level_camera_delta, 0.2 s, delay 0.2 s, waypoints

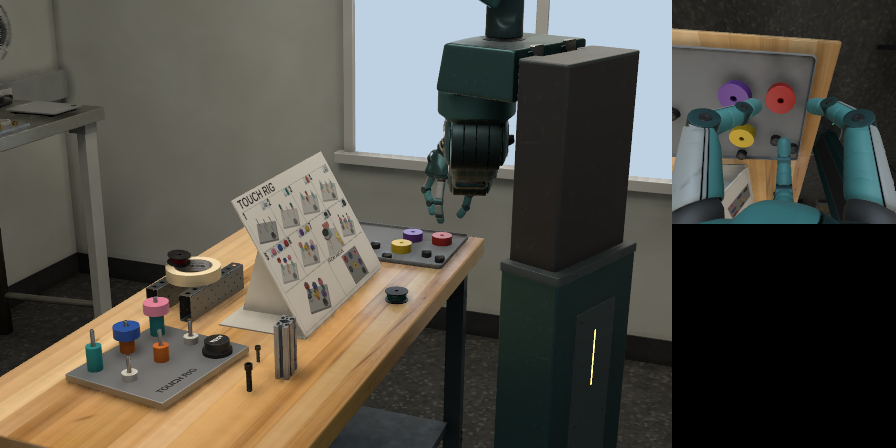R 258 697 2223, 0 100 -1, 65 -1 -76, 61, tips 0 -39 152, 33 19 153, -33 19 153. Base. Camera 780, 0 31 95, 100 1 0

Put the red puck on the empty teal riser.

R498503503501500500500t500500500i500500500m500500500 B500500500
